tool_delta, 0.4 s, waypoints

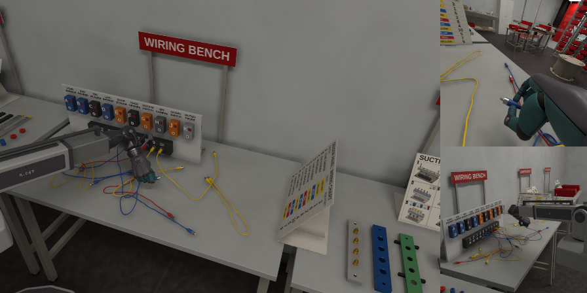R -224 973 1081, 41 91 10, 26 -1 -97, 0, tips 18 36 104, 19 58 103, 7 33 70, -8 28 64, -17 31 57. Base. Camera 1047, 4 58 81, 100 -6 0

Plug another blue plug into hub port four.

R419370464522501456501t501508495i502491494m500500500r500500499l501500501 B500500500
